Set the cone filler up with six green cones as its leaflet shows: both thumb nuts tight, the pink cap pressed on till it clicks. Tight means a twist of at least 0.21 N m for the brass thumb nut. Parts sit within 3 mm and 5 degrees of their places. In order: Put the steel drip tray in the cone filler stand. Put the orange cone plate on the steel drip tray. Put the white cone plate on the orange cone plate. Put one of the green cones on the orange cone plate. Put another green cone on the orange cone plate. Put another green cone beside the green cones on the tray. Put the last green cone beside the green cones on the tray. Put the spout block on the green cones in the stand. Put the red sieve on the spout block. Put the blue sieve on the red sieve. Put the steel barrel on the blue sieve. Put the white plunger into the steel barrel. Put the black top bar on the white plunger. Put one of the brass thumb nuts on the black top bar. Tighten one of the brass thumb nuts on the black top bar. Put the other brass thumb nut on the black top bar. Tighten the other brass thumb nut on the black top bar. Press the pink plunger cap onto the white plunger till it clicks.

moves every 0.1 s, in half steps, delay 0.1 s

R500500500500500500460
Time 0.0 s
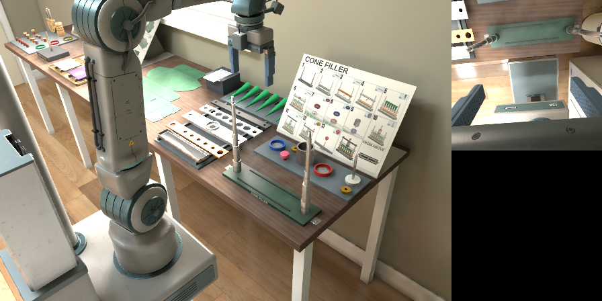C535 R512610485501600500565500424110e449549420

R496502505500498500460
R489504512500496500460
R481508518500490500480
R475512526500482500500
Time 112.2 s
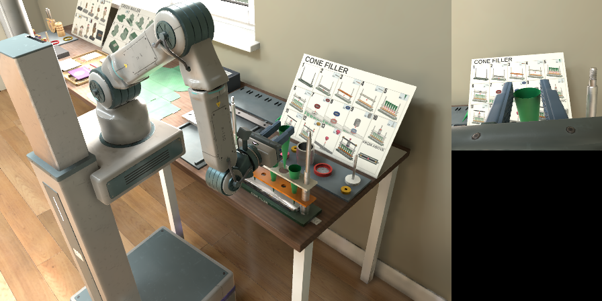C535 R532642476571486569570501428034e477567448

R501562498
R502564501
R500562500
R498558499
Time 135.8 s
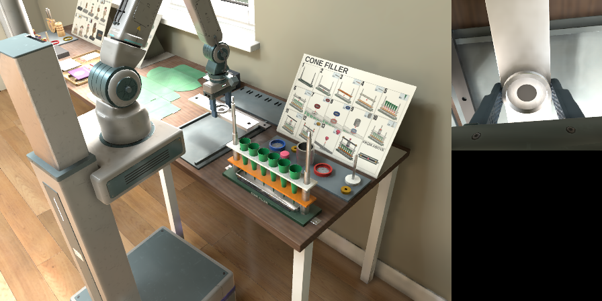C535 R490677560500600499425500434058e457538540

R553428438
R554430436
R554432435
R554434435
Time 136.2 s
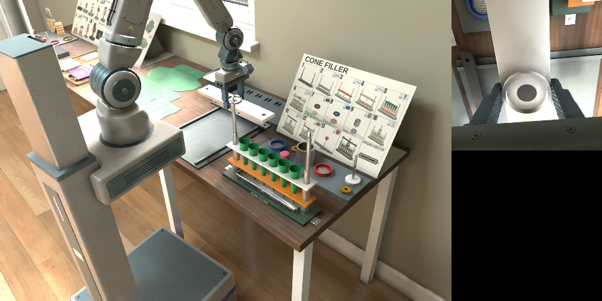C535 R501662546500600500425500434058e453531526

R551436431
R548436428
R546436426
R544436425
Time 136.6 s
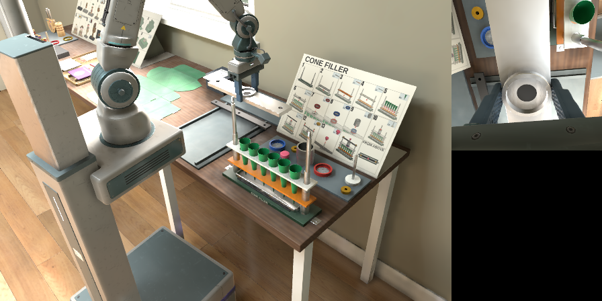C535 R512648531500600500425500434058e449527517

R544440421
R542444419
R537448415
R528452410
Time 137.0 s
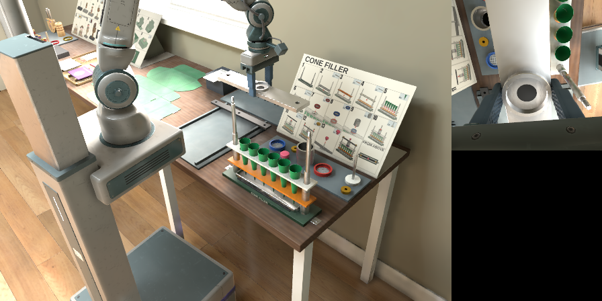C535 R521636513500600500425500434058e448526511

R520460404
R512470401
R499488408
R490506420
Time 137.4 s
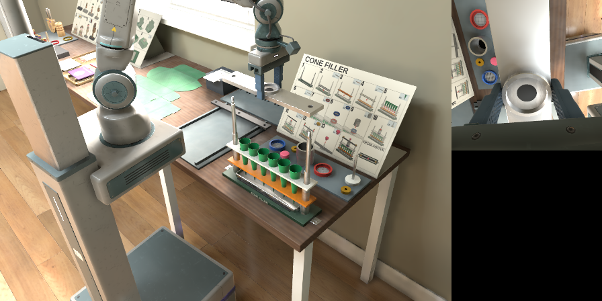C535 R524630492500600500425500434058e448526506

R488518449
R492520477
R495512494
R498502499
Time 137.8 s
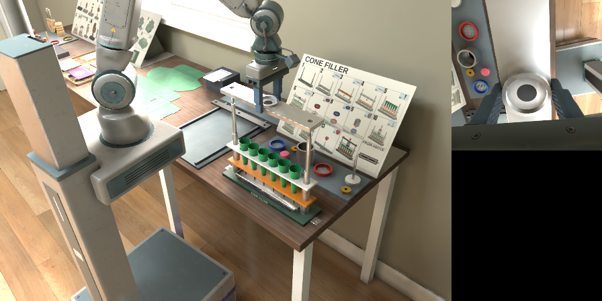C535 R522634485500600499424500434058e449526504

R500498500
hold
hold
R500506500
R500518500
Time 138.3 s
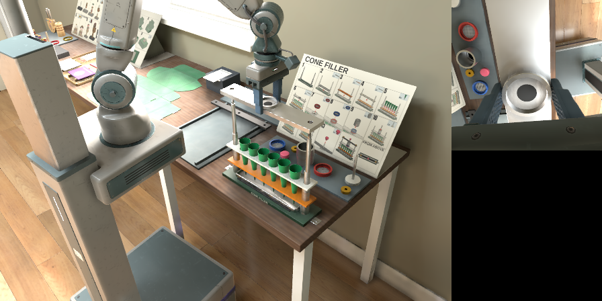C535 R522634485500600499425500434058e450526504

R500528500
R500532500
R498528499
R500518500
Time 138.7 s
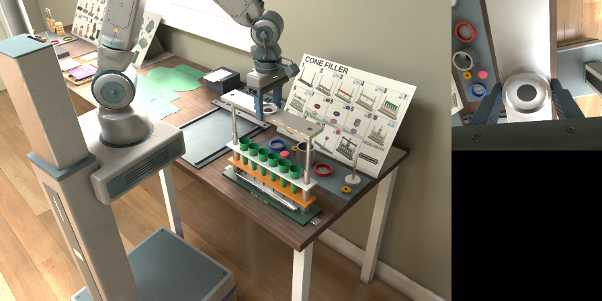C535 R522641485500600499425500434058e454528504

R500512500
R500508500
R500504500
hold
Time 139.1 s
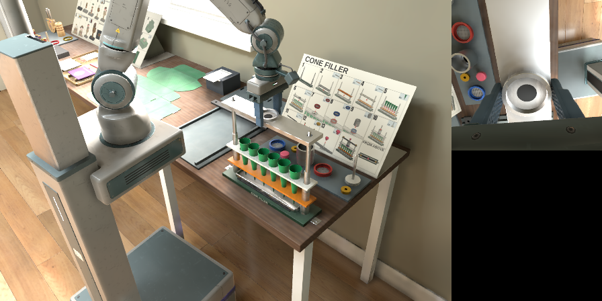C535 R522644485500600499424500434058e455529504

hold
hold
R500510500
R500524500
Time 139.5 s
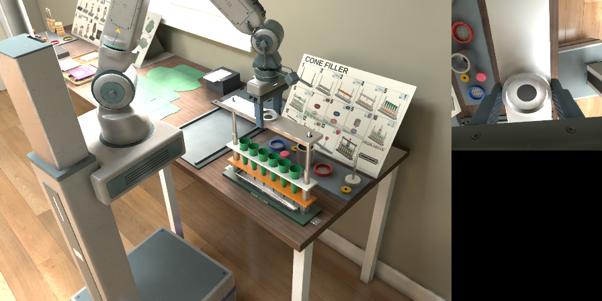C535 R522645485500600499425500434058e456529504

R500544500
R498558499
R498564499
R498562499
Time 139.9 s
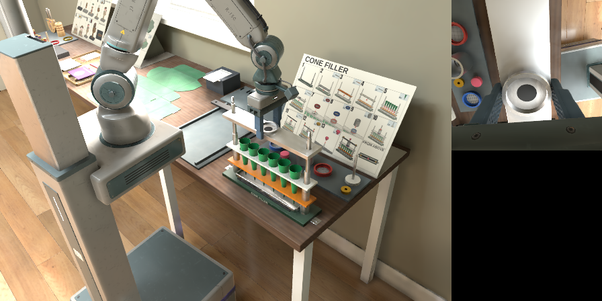C535 R522657485500600499425500434058e464533504

R498556499
R500548500
R500532500
R500516500
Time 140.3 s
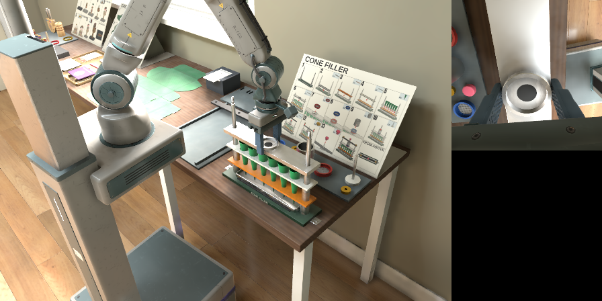C535 R522669485500600499425500434058e472538503

R500504500
hold
R500498500
hold
R500500500499500502515
R500500500499500502511
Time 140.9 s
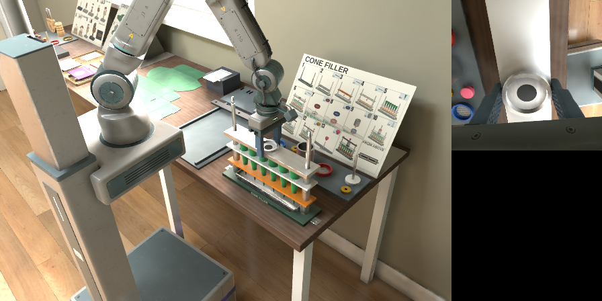C535 R522669485500600499425500434058e473538503

hold
hold
hold
hold
R500488500
